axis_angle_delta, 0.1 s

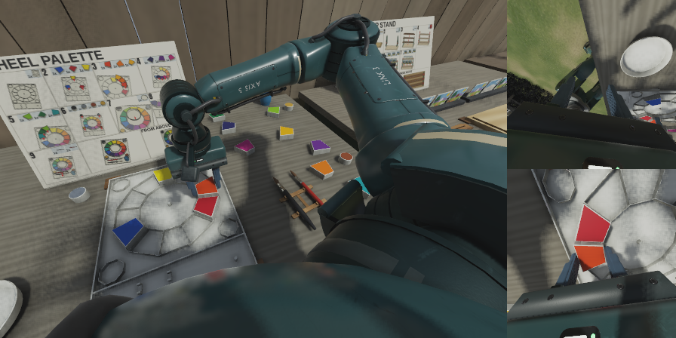R 384 -140 35, 0 0 -100, 28 96 0, 46. L 286 326 156, -32 -20 -93, 73 -68 -10, 58. Base. Head -39 46. Camera 92 -51 386, 54 -44 -72, -63 -78 0

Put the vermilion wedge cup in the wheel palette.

right position: 0.2 0.0 -0.1; gripper: 4.3
base: 0.0 0.0 0.0
head: 0.1 0.0
